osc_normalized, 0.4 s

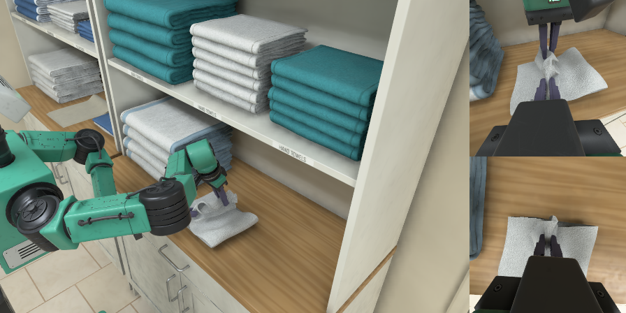R 559 -196 57, 34 1 -94, 0 -100 -1, 10. L 455 -167 52, 89 -22 -40, -23 -97 1, 6. Camera -37 -865 810, 58 60 -55, 72 -69 0

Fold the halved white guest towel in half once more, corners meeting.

[-0.015, -0.157, 0.235, -0.002, -0.096, -0.002, 0.86, -0.013, -0.146, 0.240, -0.007, -0.007, -0.030, 0.84]
